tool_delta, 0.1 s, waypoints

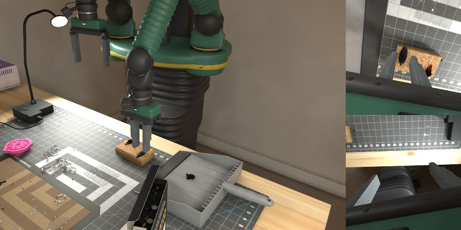R -274 308 998, 0 100 0, -92 0 39, 110. L -79 485 738, 0 100 0, -83 0 55, 29. Base. Camera 550, 2 46 89, 100 -4 0

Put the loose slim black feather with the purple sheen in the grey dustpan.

R500500500 L501499518500500499500
